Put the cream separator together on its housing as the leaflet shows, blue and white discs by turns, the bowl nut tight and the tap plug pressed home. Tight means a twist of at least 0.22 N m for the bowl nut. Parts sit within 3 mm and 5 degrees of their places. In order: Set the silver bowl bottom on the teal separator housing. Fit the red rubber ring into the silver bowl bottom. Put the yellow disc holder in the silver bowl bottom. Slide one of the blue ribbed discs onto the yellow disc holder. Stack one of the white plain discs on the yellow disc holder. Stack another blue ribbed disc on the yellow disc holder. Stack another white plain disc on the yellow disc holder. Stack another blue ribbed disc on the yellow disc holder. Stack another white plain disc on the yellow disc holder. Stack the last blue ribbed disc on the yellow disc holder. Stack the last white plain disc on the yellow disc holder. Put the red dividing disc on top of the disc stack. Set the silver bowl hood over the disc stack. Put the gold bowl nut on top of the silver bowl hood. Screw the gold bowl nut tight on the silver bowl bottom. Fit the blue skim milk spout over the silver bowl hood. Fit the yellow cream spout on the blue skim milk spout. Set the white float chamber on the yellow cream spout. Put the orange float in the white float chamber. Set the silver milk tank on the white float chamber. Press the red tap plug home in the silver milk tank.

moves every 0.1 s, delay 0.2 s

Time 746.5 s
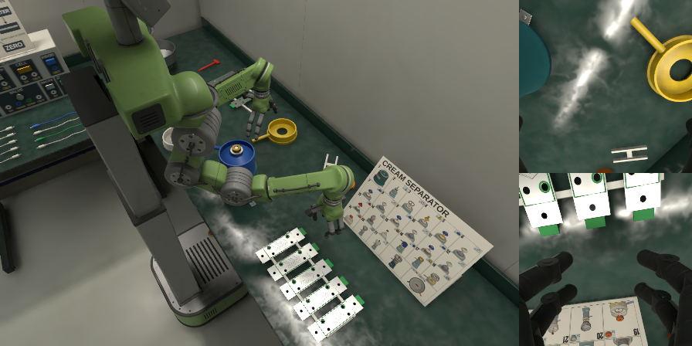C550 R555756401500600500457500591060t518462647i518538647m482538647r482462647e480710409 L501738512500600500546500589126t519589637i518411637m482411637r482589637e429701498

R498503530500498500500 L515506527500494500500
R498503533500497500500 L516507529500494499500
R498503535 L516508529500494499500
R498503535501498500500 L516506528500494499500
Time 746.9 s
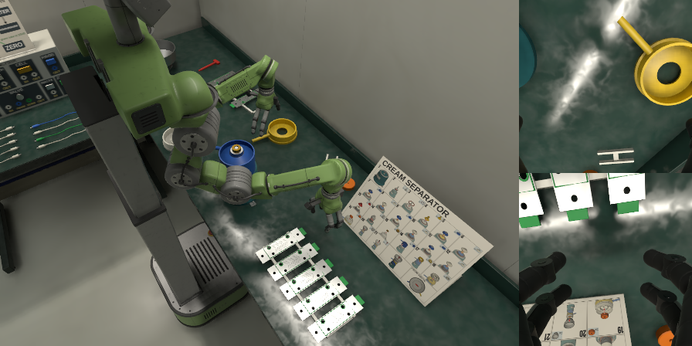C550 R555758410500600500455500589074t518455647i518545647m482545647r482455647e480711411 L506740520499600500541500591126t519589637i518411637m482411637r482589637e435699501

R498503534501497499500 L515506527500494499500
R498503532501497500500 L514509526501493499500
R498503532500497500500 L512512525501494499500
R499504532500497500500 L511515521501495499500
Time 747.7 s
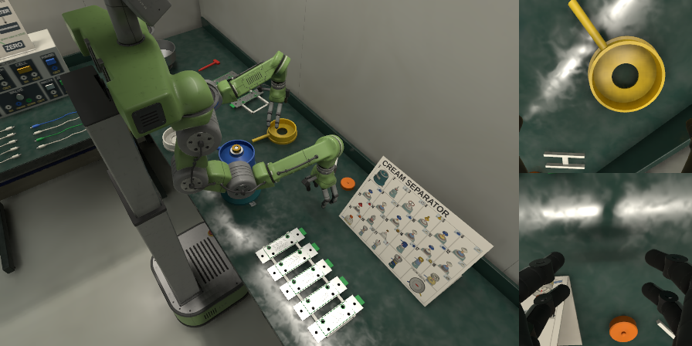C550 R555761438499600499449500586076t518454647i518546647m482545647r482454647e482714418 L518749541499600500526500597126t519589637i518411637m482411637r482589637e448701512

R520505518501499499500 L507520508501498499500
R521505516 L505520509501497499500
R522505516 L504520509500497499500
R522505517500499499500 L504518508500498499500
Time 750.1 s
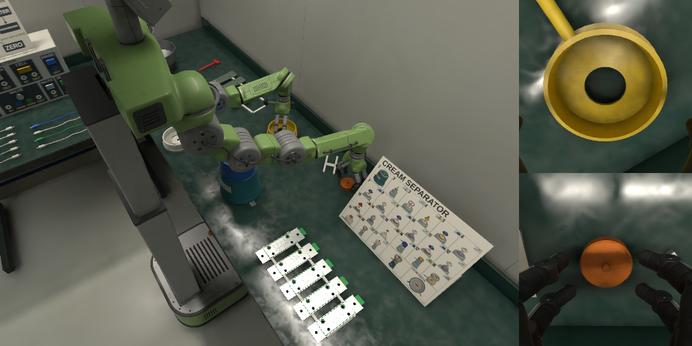C550 R591777467500600500443500582063t518460646i518538647m482538646r482462646e520699437 L524772548500600501519500598126t519589637i518411637m482411637r482589637e453707516

R499507499 L497511499
R498508499 L498510500
R498507499 L499509500
R499503499 L499505500
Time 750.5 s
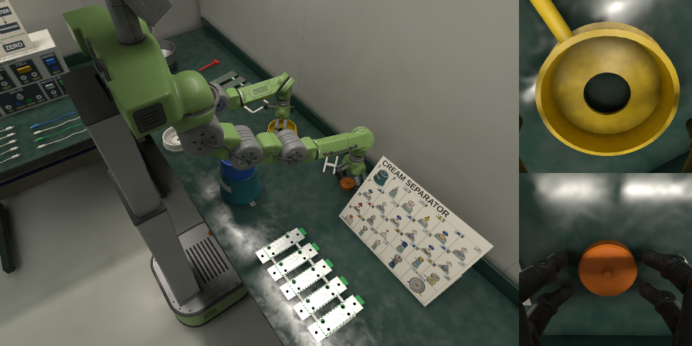C550 R591781467500600500443500582069t518457647i518542647m482542647r482457647e521698438 L524778547500600501519500598126t519589637i518411637m482411637r482589637e453708516

hold
hold
hold
hold
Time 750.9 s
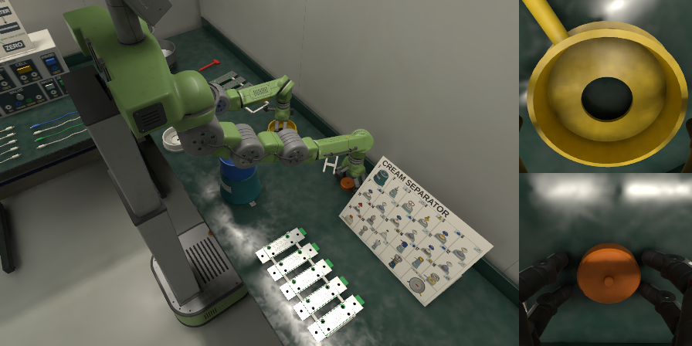C550 R591783467500600500444500583069t518457647i518542647m482542647r482457647e522698438 L524781548500600501519499598126t519589637i518411637m482411637r482589637e454709516

R497499501t500503500i500497500m500497500r500503500 L499499500t500497502i500503502m500504502r500496503
R496499502t500508500i500492500m500492500r500508500 L499498501t500491506i500508506m500509506r500490506
R496499501t500512500i500488500m500488500r500512500 Lt500488508i500512508m500512508r500486509
R497499500t500511500i500488500m500488500r500512500 Lt500489507i500512508m500511507r500487507
Rt500504499i500494499m500494499r500506499 L499499500t500491504i500513505m500512505r500487504
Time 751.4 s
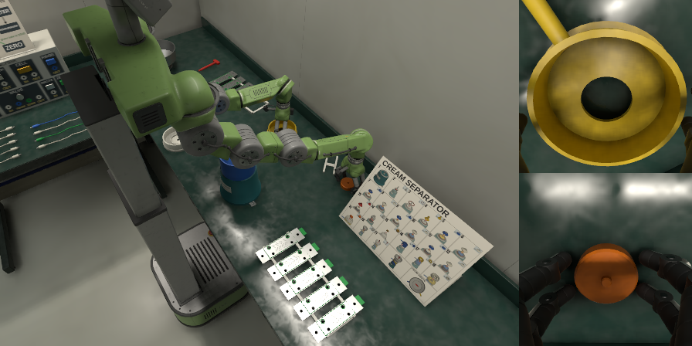C550 R591783467500600500444500583059t518463647i518538647m482538647r482462647e522698438 L524780548500600501519499598126t519583641i518415640m482416641r482583641e454709516

Rt500509498i500486497m500487497r500513497 Lt500492501i500513502m500512502r500487501
Rt500515496i500479494m500479494r500521494 Lt500494501i500504501m500504501r500502500
Rt500516496i500479494m500479494r500522494 Lt500501499i500504502m500505502r500494502
Lt500499501i500514505m500514505r500483505
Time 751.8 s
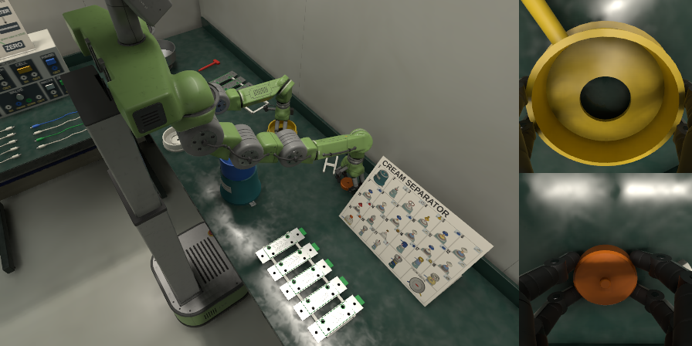C550 R590784467500600500443500583044t518470646i518530646m482530646r482470646e521699438 L524780548500600501519499598126t519572646i518428645m482428645r482572645e454708516

Rt500513496r500519494 Lt500492503i500525506m500524506r500472506
Ri500481495m500482495r500518495 Lt500488504i500527506m500527506r500471506
Ri500482495r500517495 Li500525505m500525505
Rt499511497m500483496r500517496 Lr500471505
Lm500524505
Ri500483495
R498494500e502493501 L499495500e502494501
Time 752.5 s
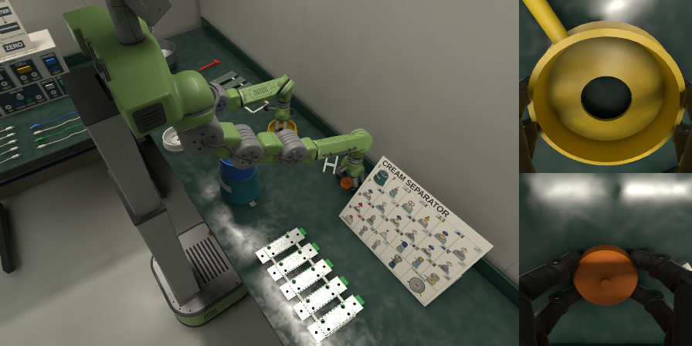C550 R591784467500600500443500583043t519471646i518530646m482529646r482471646e521699438 L524780548500600500519500598126t519573646i518430647m482430647r482572646e454708516

R498487500e502486501 L499488500e502487501
R498479499e502478501 L499479500e502480501
R497473499e501475501 L498473499e502476501
R497468499t500512497i500482495m500482495r500518495e500475501 L498468499e502473501
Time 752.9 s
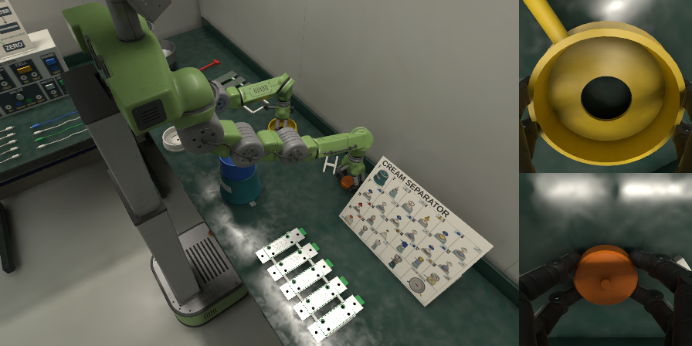C550 R591780468500600500443500583043t518470646i518530646m482529646r482471646e521697438 L524777548500600500519500598126t519573646i518430647m482430647r482572646e454706516

R497470499e501474501 L498471499e503473501
R498474499e503473501 L499474500e503474501
R498478499e503474502 L499477500e503476501
R499477500e503476502 L499477500e503477501
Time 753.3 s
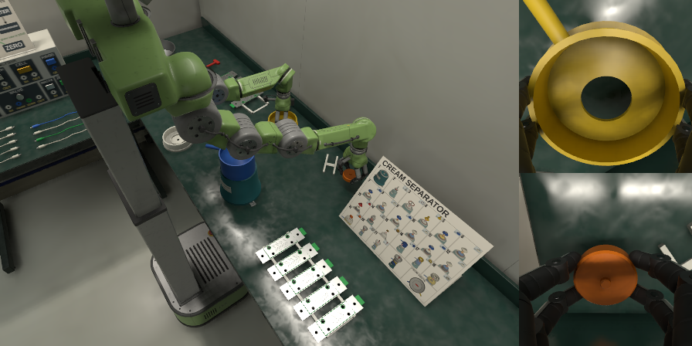C550 R590769467500600500443500582043t519471646i518530646m482529646r482471646e521688438 L524766548500600501519499598126t519573646i518430647m482430647r482572646e454696516

R498478500e502476502 L498479500e503477501
R497479500e503475502 L498480500e503477501
R497485499e504476502 L498485499t499487504i500523505m500523505e504479502
hold
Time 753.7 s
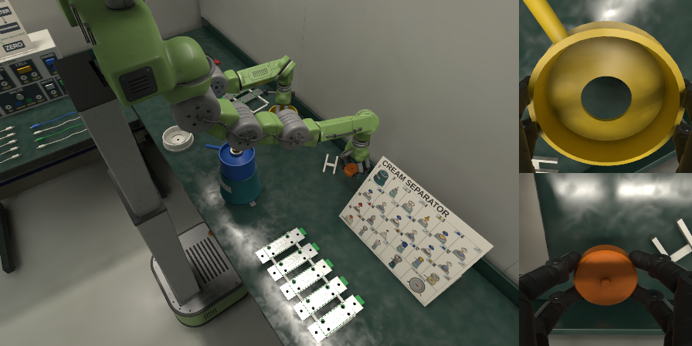C550 R591760468500600500444500583043t519471646i518530646m482529646r482471646e521678438 L524757548500600501519499598126t519573646i518430647m482430647r482572646e454687516

R498497499
L499498501
hold
hold
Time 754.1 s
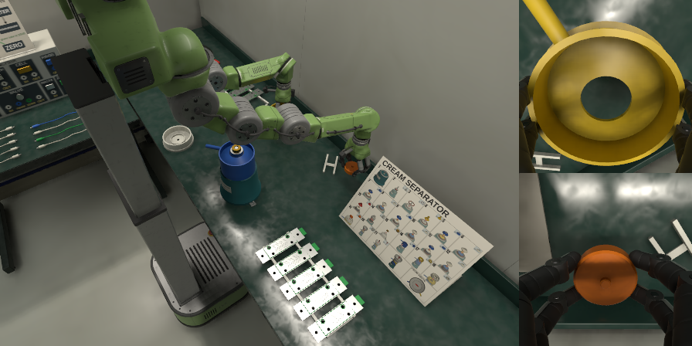C550 R590758467500600500443500583043t519471646i518530646m482529646r482471646e521673438 L524755548500600501519499598126t519572646i518430647m482430647r482572646e454682516

L498498499
B493502500
B481506500
B467511500
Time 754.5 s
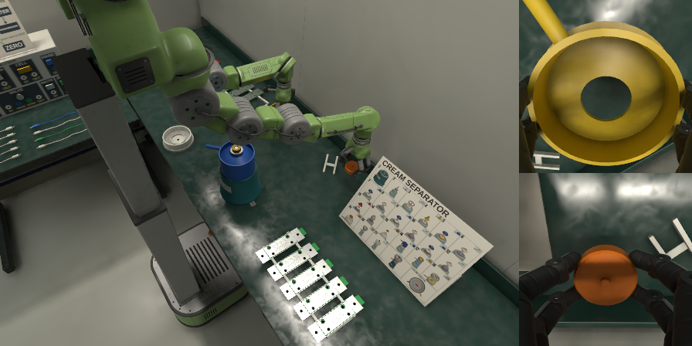C550 R591758467500600500443500583043t519471646i518530646m482529646r482471646e521673438 L524754548500600501519499598126t519572646i518430647m482430647r482572646e454682516

B455515500
B446518501
R491493498 B440520501
Lr501470506 B439521500
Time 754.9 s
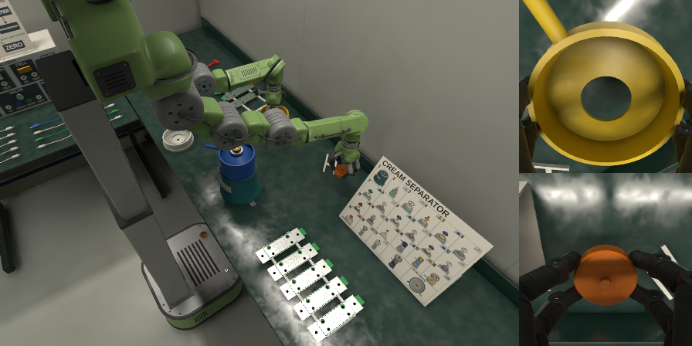C550 R577758463500600500444500583043t519471646i518530646m482529646r482471646e509674434 L510755544500600501519500598126t519572646i518430647m482430647r482572646e441683512

R499500500 B441520500
B447518500
R503501501 B455515500
B467511500
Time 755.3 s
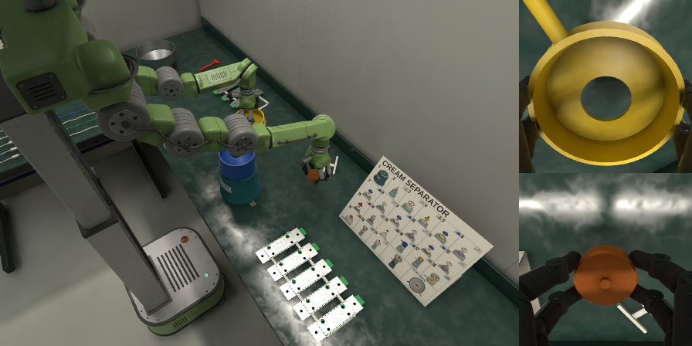C550 R549757456501600500443500582043t519471646i518530646m482529646r482471646e484673428 L483754537500600501519499598126t519572646i518430647m482430647r482572646e416682505

B480506500
hold
L502501500500500501500
hold
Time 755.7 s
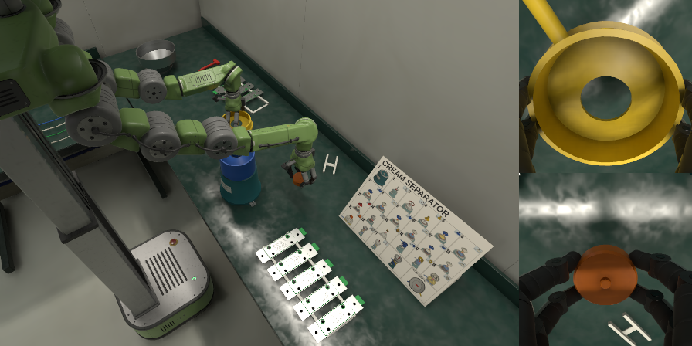C550 R537757453501600500443500582043t519471646i518530646m482529646r482471646e470672424 L471754533501600501519499598126t519572646i518430647m482430647r482572646e402682502

hold
Li501522505m501522505
hold
L496496499
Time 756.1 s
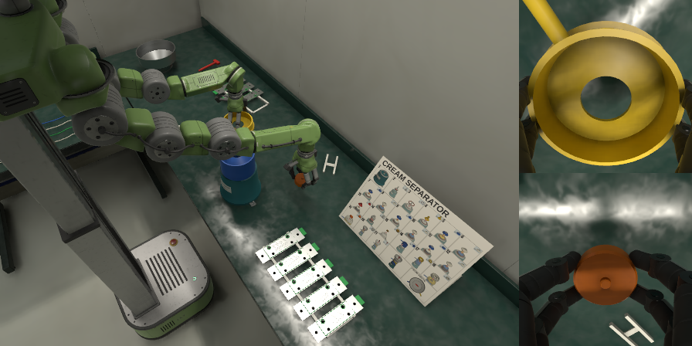C550 R539758453500600500443500582043t519471646i518530646m482529646r482471646e469673423 L473755534499600500519500598126t519572646i518430647m482430647r482572646e402682501

hold
hold
hold
R499499493 L499491497500498500500
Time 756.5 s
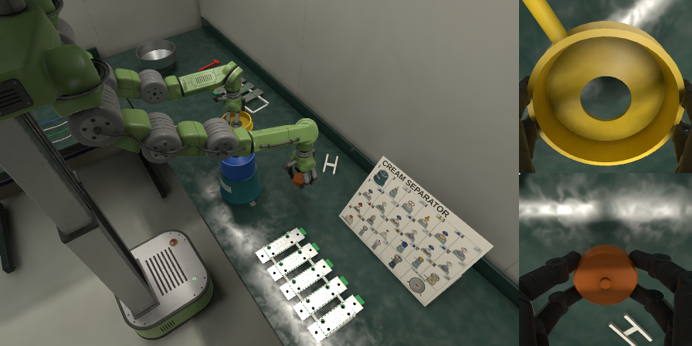C550 R538757453501600500443500582043t519471646i518530646m482529646r482471646e469673423 L471754533500600501519499598126t519572647i518429647m482429647r482571646e402682501

R497498485 L498482494500496500500
R495498479 L498472491500494500500
R495497477 L499467490500492500500
R496497477 L501464489500492500500
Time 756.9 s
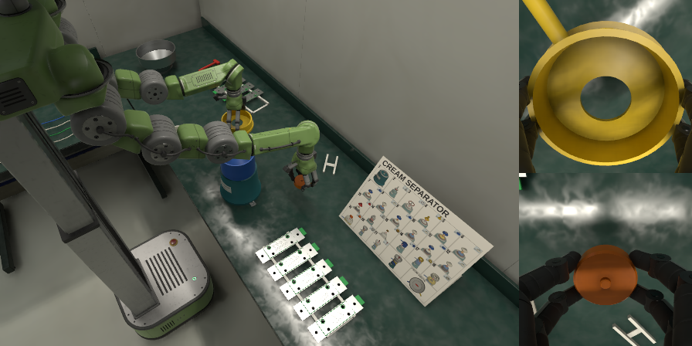C550 R538758449500600500443500582043t519471646i518530646m482529646r482471646e468675422 L472750532500600501515499599126t519572647i518429647m482429647r482571646e401682500

R498497477 L502465489500492500500
R499498477 L502466490499492501500
R499499477 L501466491499491501500
R497500477 L500465490499491500500
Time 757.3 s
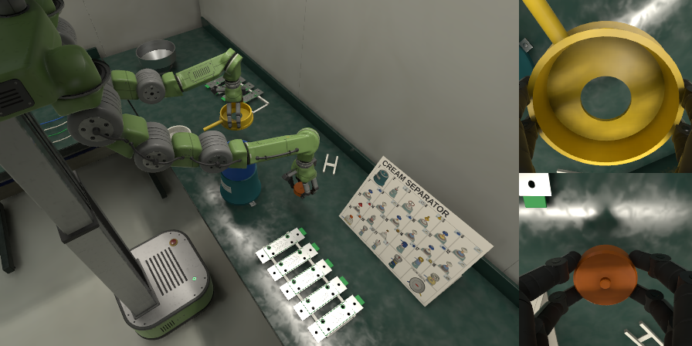C550 R538757440501600501443500582043t519471646i518530646m482529646r482471646e465679416 L473736527500600501503499600126t519572647i518429647m482429647r482571646e400680498

R497498477 L499466487500491500500
R496499477 L499469482500490501500
R497498477 L499473477500490501500
R497499478 L499479475499488501500t499486504i501522505m501522505
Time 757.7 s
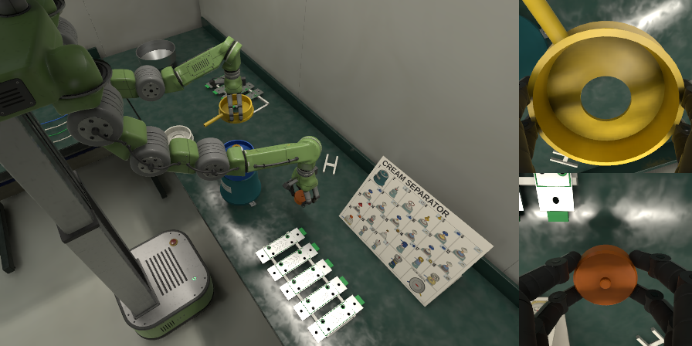C550 R537757430501600501443500582043t519471646i518530646m482529646r482471646e463681411 L474722523500600501490499600126t519572647i518429647m482429647r482571646e401675497

R497499478 L500484474499486500500
R498498478 L500488473500485500500
R498498478 L499492471500485500500
R497498478i501482495m501482495r501517495 L500495470499486501500
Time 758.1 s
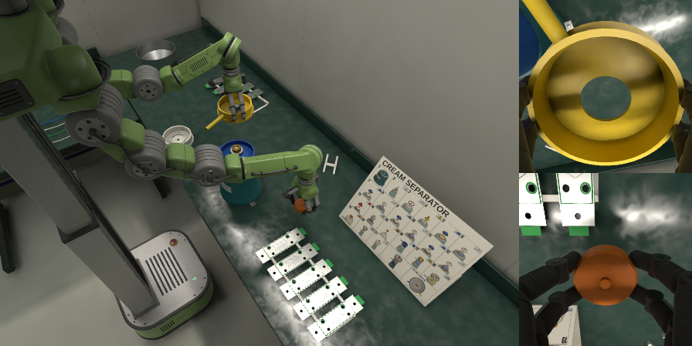C550 R537757421500600501443500582043t519471646i518529646m482529646r482471646e461683407 L474714512500600500472500596126t519572647i518429647m482429647r482571646e402673493

R496499478500501501500 L501497470499486500500
R497498478 L500498470500487500500e501497488
R498497478499500500500 L499498470500487500500
R497497478 L499497470499487500500i501522505m501522505r501470506
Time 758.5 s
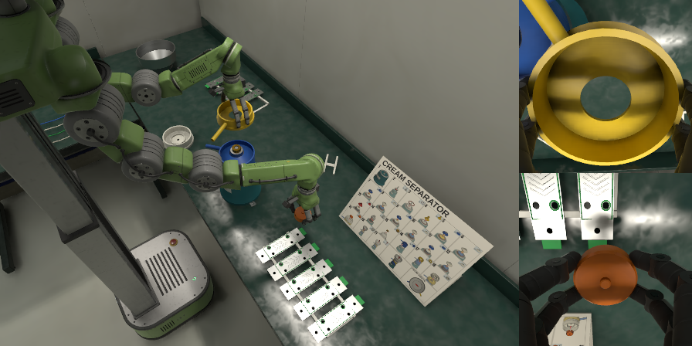C550 R536757411500600501444499583043t519471646i518529646m482529646r482471646e460684403 L475713500500600500453500588126t519572647i518429647m482429647r482571646e402674488

R497498478 L498499470499487500500i501522505m501522505r501470506e501498489
R497498480 L500498470500487500500i501522505m501522505r501470506
R497499485i501482495m501482495r501517495 L500498469500487500500i501522505m501522505r501470505
R498499491i501482495m501482495r501517495 L500497469499487500500e503497488
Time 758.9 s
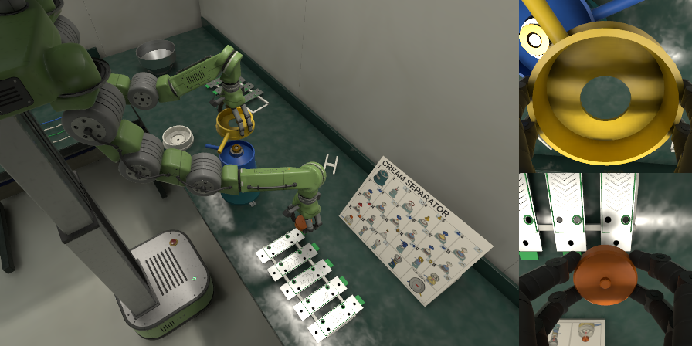C550 R536756402500600500444500583043t519471646i518529646m482529646r482471646e459684399 L475713487500600500437500577126t519572647i518429647m482429647r482571647e401673482

Ri501482495m501482495r501517495 L500497471499487500500
Ri501482495m501482495r501517495 L500498471499487500500
Ri501482495m501482495r501517495 L499498472500487499500
Ri501482495m501482495r501517495 L499498476500489499500
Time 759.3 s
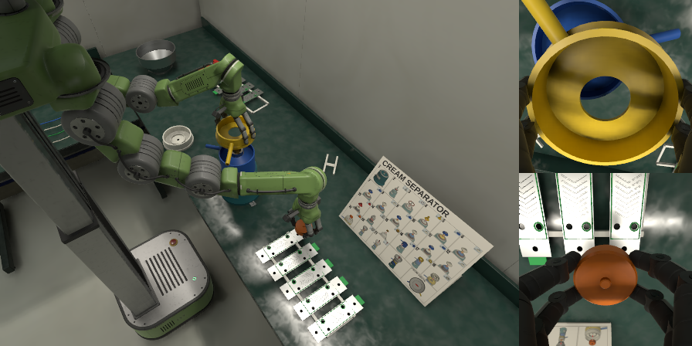C550 R536756399500600500444500583043t519471646i518529646m482529646r482471646e459684398 L476712474499600500423499564126t519571647i518429647m482429647r482571647e402672477

Ri501482495m501482495r501517495 L499499482499492500500e502497493
Ri501482495m501482495r501517495 L499502489499496500500
Ri501482495m501482495r501517495 L499506495
Ri501482495m501482495r501517495
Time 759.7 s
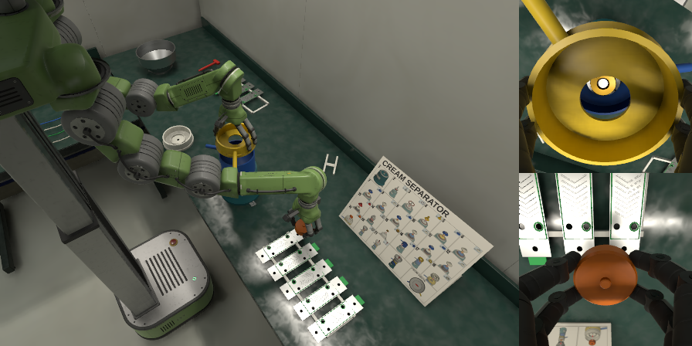C550 R536756399500600500444500583043t519471646i518529646m482529646r482471646e459684398 L477712465499600500415500552126t519571647i518429647m482429647r482571647e403672473

Ri501482495m501482495r501517495
Ri501482495m501482495r501517495
Ri501482495m501482495r501517495
Ri502482495m501482495r502517495 Li501523505m501522505r501470505
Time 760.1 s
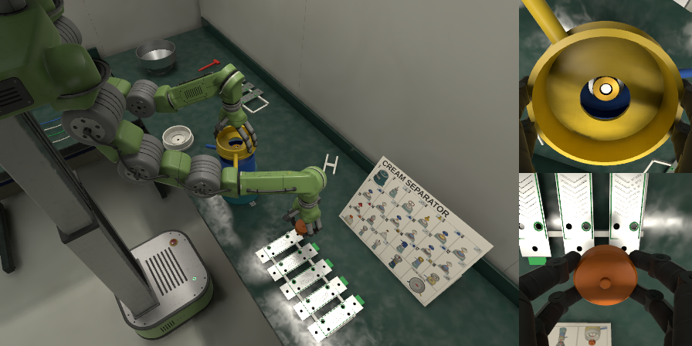C550 R536756399500600500444500583043t519471646i518529646m482529646r482471646e459684398 L477714464500600500414500552126t519571647i518429647m482429647r482571647e403673472

Ri502482495m502482495r502517495
Ri502482495m502482495r502517495 L498499501500499500500
Ri502482495m502482495r502517495 L498498501
Ri502482495m502482495r502517495
Ri502482495m502482495r502517495
Ri502482495m502482495r502517495
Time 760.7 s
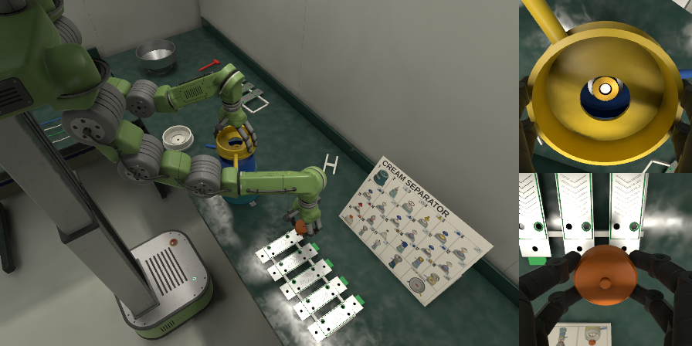C550 R536756399500600500444500583043t519471646i518529646m482529646r482471646e459684398 L477714465499600500414500551126t519571647i518429647m482429647r482571647e403673473

Ri502482495m502482495r502517495
R498496500i502482495m502482495r502517495
Ri502482495m502482495r502517495 L498502500
Ri502482495m502482495r502517495 L498507500
Ri502482495m502482495r502517495 L498509499i501523505m501522505r501470505
Ri502482495m502482495r502517495 L498509499i501523505m501522505r501470505
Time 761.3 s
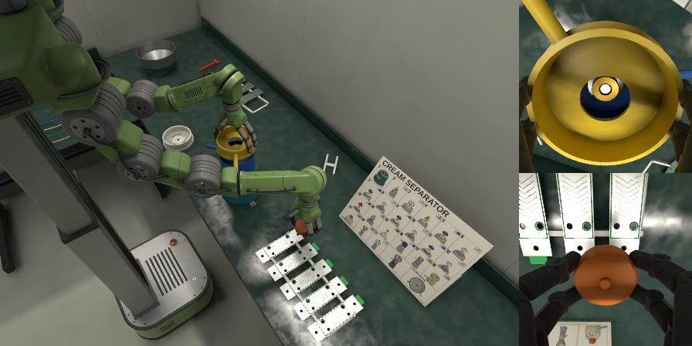C550 R536756399500600500444500583043t519471646i518529646m482529646r482471646e459684398 L477715465499600500414500551126t519571647i518429647m482429646r482571647e403673473

Ri502482495m502482495r502517495 L499509500i501523505m501522505r501470505
Ri502482495m502482495r502517495 L498509501t498487503i501523505m501522505r501471505
Ri502482495m502482495r502517495 L498508501i501523505m501522505r501471505
Ri502482495m502482495r502517495 L498506501i501523505m501523505r501471505
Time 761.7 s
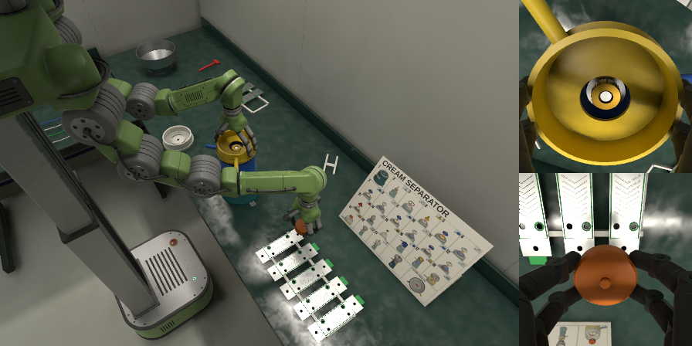C550 R536756399500600500444500583043t519471646i518529646m482529646r482471646e459684398 L477719464499600500414500551126t519571647i518429647m482429646r482571647e402676472

Ri502482495m502482495r502517495 L498503501i501523505m501523505r501471505
Ri502482495m502482495r502517495 Li501523505m501523505r501471505
Ri502482495m502482495r502517495 Li501523505m501523505r501471505
Ri502482495m502482495r502517495 Li501523505m501523505r501471505
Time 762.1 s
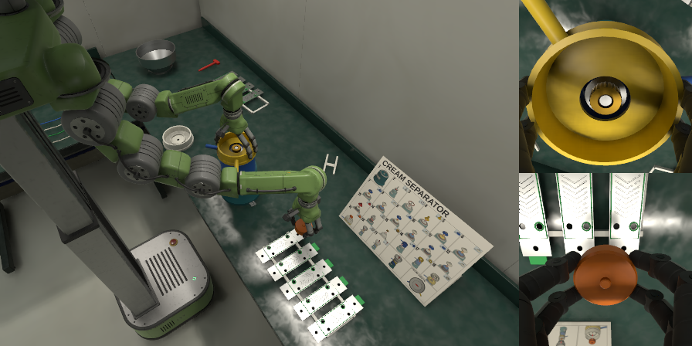C550 R536756399500600500444500583043t519471646i518529646m482529646r482471646e459684398 L477722465499600500414500551126t518571647i518429647m482429646r482571647e402678473

Ri502482495m502482495r502517495
Ri502482495m502482495r502517495
Ri502482495m502482495r502517495 L498500500
Ri502482495m502482495r502517495 L498501500
Ri502482495m502482495r502517495
Ri502482495m502482495r502517495
Ri502482495m502482495r502517495
Ri502482495m502482495r502517495
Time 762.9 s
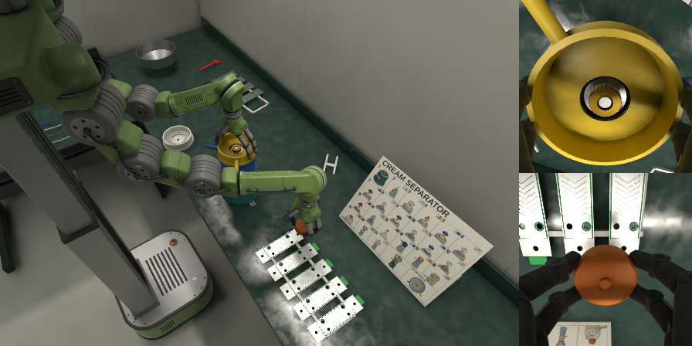C550 R536756399500600500444500583043t519471646i518529646m482529646r482471646e459684398 L477722464499600500414500551126t518571647i518429647m482429646r482571647e402678473

Ri502482495m502482495r502517495 L499500501
Ri502482495m502482495r502517495 L499501501
Ri502482495m502482495r502517495 L498502501
Ri502482495m502482495r502517495 L498502500
Ri502482495m502482495r502517495 L498503500
Ri502482495m502482495r502517495 L499502500
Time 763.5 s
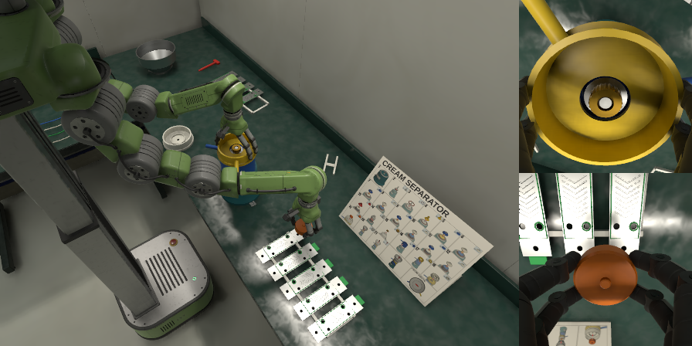C550 R536756399500600500444500583043t519471646i518529646m482529646r482471646e459684398 L477723465499600500414500551126t518571647i518429647m482429646r482571647e402678473

Ri502482495m502482495r502517495 L498502500
Ri502482495m502482495r502517495 L498502500
Rt499511497i502482495m502482495r502517495
Ri502482495m502482495r502517495 L498500501
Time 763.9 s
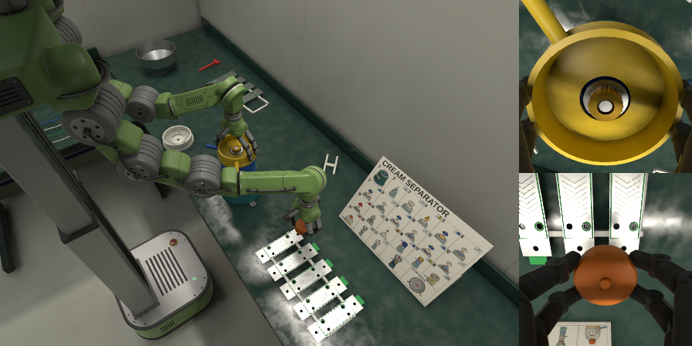C550 R536756399500600500444500583043t519471646i518529646m482529646r482471646e459684398 L477725465499600500414500551126t518571647i518429647m482429646r482571647e402679473

Ri502482495m502482495r502517495 Lt499486504i501523505m501522505r501471505
Rt499512497i502482495m502482495r502518495
Ri502482495m502482495r502518495
Ri502482495m502482495r502518495
Ri502482495m502482495r502518495 L499501500
Ri502482495m502482495r502517495
Ri502482495m502482495r502517495 L498501501
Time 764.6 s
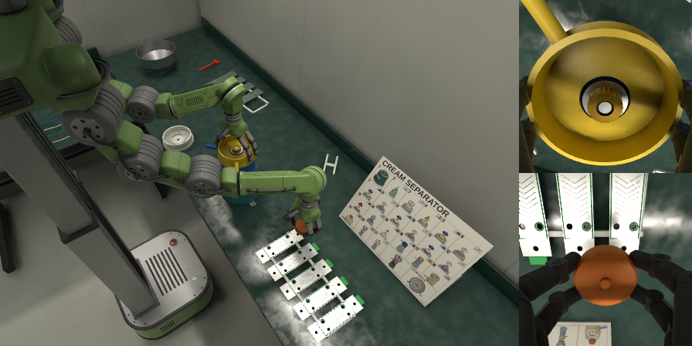C550 R536756399500600500444500583043t518471646i518529646m482529646r482471646e459684398 L477725465499600500414499551126t519571647i518428646m482429646r482570647e401679473

Ri502482495m502482495r502517495
Ri502482495m502482495r502517495
Ri502482495m502482495r502517495
Ri502482495m502482495r502517495 L498502500t499490503i501517505m501517505r501479505
Ri502482495m502482495r502517495 L498501501t500497501i500506502m500506502r500493502
Ri502482495m502482495r502517495 Lt500501500i500499500m500499500r500501500
Ri502482495m502482495r502517495 Lt500501500i500499500m500499500r500501500
Ri502482495m502482495r502517495 Lt500502500i500499500m500499500r500501500
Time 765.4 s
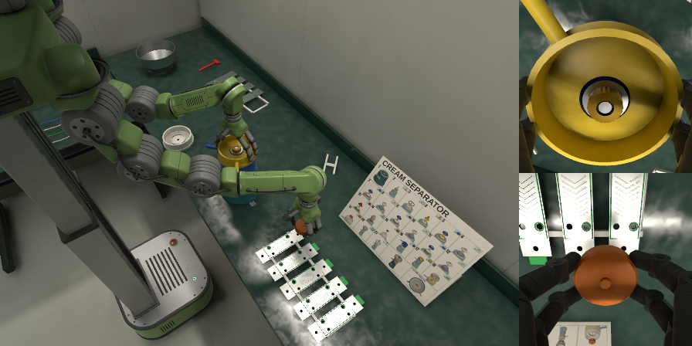C550 R536756399500600500444500583043t518471646i518529646m482529646r482471646e459684398 L477725465499600500414499551126t519572647i518427646m482427646r482571646e402679473

Ri502482495m502482495r502517495 Lt500502500i500499500m500499500r500501501
Ri502482495m502482495r502517495 Lt500505498i500496498m500496498r500505498
Ri502482495m502482495r502517495 Lt499512493i500489494m500489494r500511494
Ri502482495m502482495r502517495 Lt499514490i500484490m500484490r500517489
Ri502482495m502482495r502517495 Lt500510493i500489493m500489493r500511492
Ri502482495m502482495r502517495 Lt500503497i500495496m500495496r500505496
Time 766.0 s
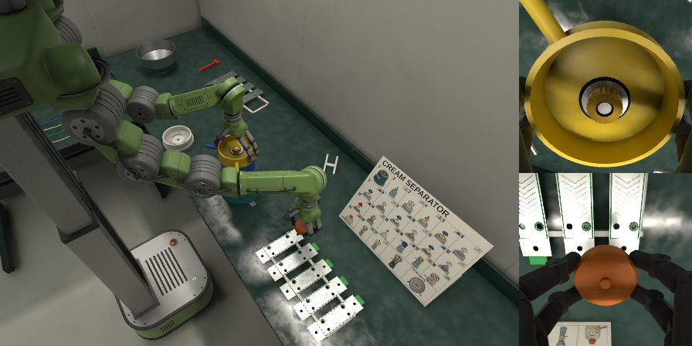C550 R536756399500600500444500583043t518471646i518529646m482529646r482471646e459684398 L477726465499600500414500551126t519580644i518421644m482421644r482578644e401680473

Ri502482495m502482495r502517495
Ri502482495m502482495r502517495 Li500501500
Ri502482495m502482495r502517495 L499497500
Ri502482495m502482495r502517495 L498491500
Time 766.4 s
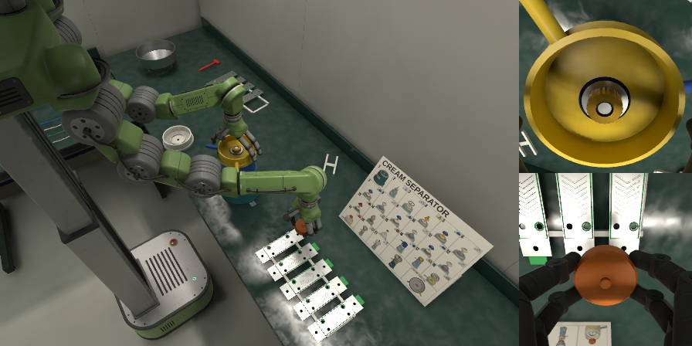C550 R536756399500600500444500583043t518471646i518529646m482529646r482471646e459684398 L477726465499600500414500551126t518589637i518411637m482411637r482589637e401680473

Ri502482495m502482495r502517495 L498484500
Ri502482495m502482495r502517495 L498481499
Ri502482495m502482495r502517495 L498481499
Ri502482495m502482495r502517495 L498480499
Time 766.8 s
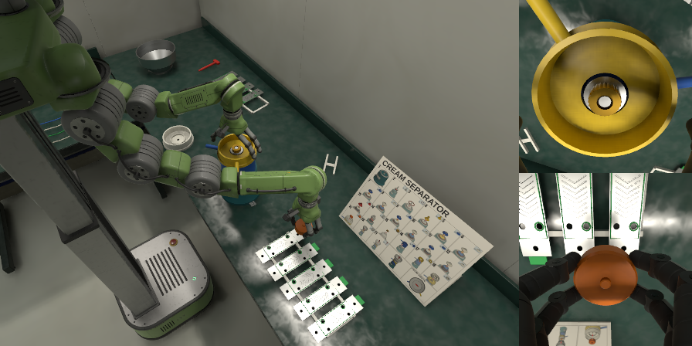C550 R536756399500600500444500583043t518471646i518529646m482529646r482471646e459684398 L477722465500600500414500551126t518589637i518411637m482411637r482589637e402678473

Ri502482495m502482495r502517495 L496481500
Ri502482495m502482495r502517495 L494482503
Ri502482495m502482495r502517495 L489485508e493489503
Ri502482495m502482495r502517495 L481491516e484490507
